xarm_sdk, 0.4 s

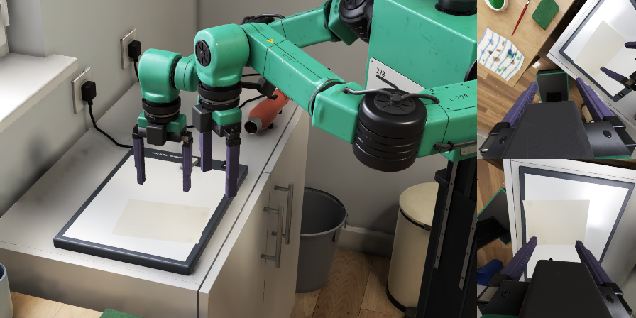R 464 -267 100, -1 1 -100, 73 -68 -1, 80. L 443 -85 204, 0 0 -100, 0 -100 0, 80. Camera 969 920 896, -42 -75 -50, -88 47 3
right.set_servo_cartesian([464.0, -267.0, 100.3, -179.5, 0.0, 46.8])
right.set_gripper_position(850)
left.set_servo_cartesian([443.0, -84.9, 203.9, -179.9, 0.1, 0.0])
left.set_gripper_position(850)

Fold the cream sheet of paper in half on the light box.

right.set_servo_cartesian([476.9, -251.4, 74.9, -180.0, -0.2, 52.8])
left.set_servo_cartesian([442.7, -85.0, 204.0, -179.9, 0.1, 0.0])
